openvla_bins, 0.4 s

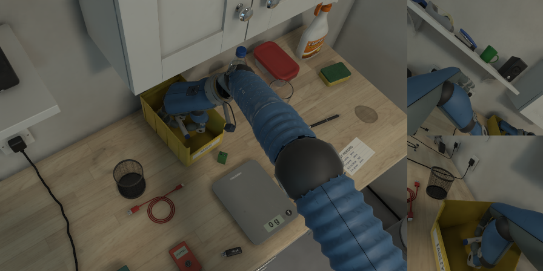R -69 -30 1225, -8 45 89, -97 -23 3, 10, tips 30 49 176, 32 98 179, 11 70 119, -18 65 107. L -386 238 617, 55 -48 68, 80 54 -27, 154, tips 26 17 196, 37 -167 199, 7 -168 200, -22 -169 194. Camera 1052, 5 -51 -86

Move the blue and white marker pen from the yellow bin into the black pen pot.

126 129 127 128 128 128 0 128 133 128 129 123 128 128 128 128 128 128 128 128 128 128 128 128 128 255 128 128 128 128 128 128 128 128 128 128 128 128
